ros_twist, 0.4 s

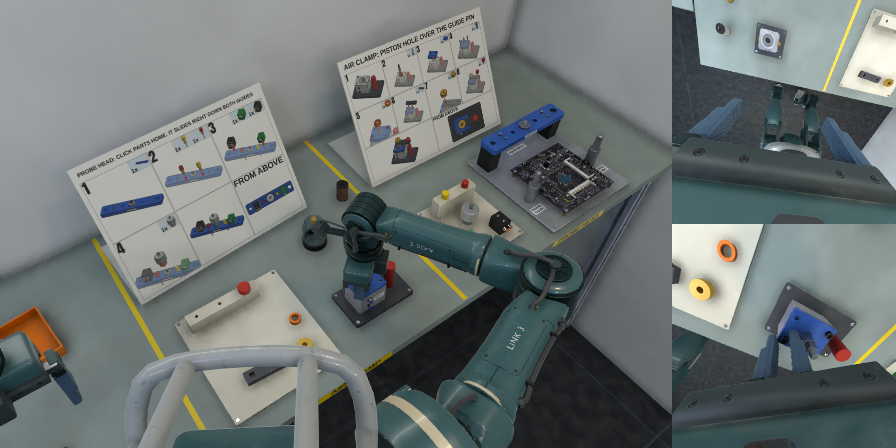R 423 -407 932, 0 0 -100, 66 -75 0, 17. L 354 138 1202, 0 0 -100, 0 -100 0, 110. Base. Camera -74 -2 1860, 54 -37 -76, -57 -82 0

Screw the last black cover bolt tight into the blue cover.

right_twist: {linear: {x: 0.001, y: 0.000, z: 0.010}, angular: {x: -0.02, y: 0.01, z: 0.74}}
right_gripper: {position: 0.013}
left_twist: {linear: {x: 0.000, y: 0.000, z: 0.000}, angular: {x: 0.00, y: 0.00, z: 0.00}}
left_gripper: {position: 0.110}
cmd_vel: {linear: {x: 0.000, y: 0.000}, angular: {z: 0.000}}
